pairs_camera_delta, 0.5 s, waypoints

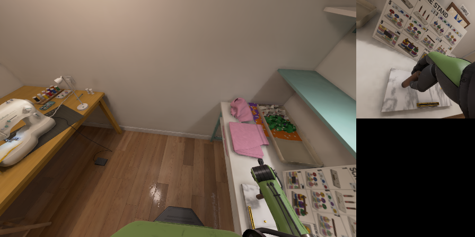R 448 391 609, 0 67 74, 87 37 -34, 18, tips 16 31 124, 24 64 126, 6 63 125, -10 43 56. Base. Head 5 48. Camera 1576, 0 -67 -74

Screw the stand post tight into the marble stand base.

position x=+0 y=+1 z=-1 rotation rx=-0.1 ry=+0.0 rz=-0.3 grip=+19 thumb thumb_x=-1 thumb_y=-10 thumb_z=+0 index index_x=+0 index_y=+10 index_z=+0 middle middle_x=+0 middle_y=+9 middle_z=+0 ring ring_x=+0 ring_y=-1 ring_z=+5 | base forward=+0 left=+0 turn_left=+0.0 | head pan=+0.0 tilt=+0.2
